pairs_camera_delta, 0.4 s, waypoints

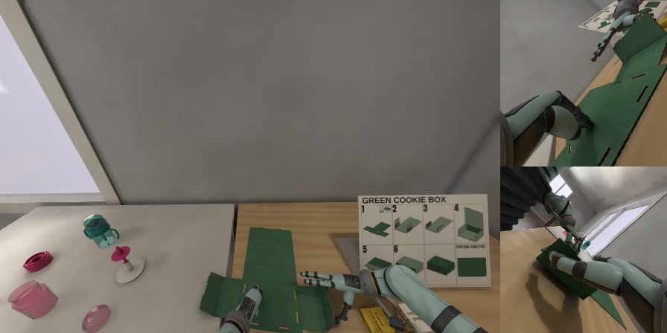R 229 391 516, -44 72 53, -86 -50 -4, 81, tips 82 29 73, 22 120 82, 3 129 85. L 28 410 517, 24 54 81, -38 82 -43, 0, tips 10 -40 102, 17 -38 104, 4 -41 105. Base. Camera 1383, -2 -88 -48

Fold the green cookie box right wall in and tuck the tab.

R: position x=-40 y=+3 z=+7 rotation rx=-0.1 ry=-0.3 rz=-0.4 thumb thumb_x=-3 thumb_y=-1 thumb_z=+3 index index_x=+0 index_y=+0 index_z=-1 | L: position x=-1 y=+5 z=+4 rotation rx=-0.3 ry=+0.0 rz=+0.2 thumb thumb_x=+3 thumb_y=-1 thumb_z=+0 index index_x=+0 index_y=+2 index_z=-1 middle middle_x=+0 middle_y=+4 middle_z=-2 | base forward=+0 left=+0 turn_left=+0.0
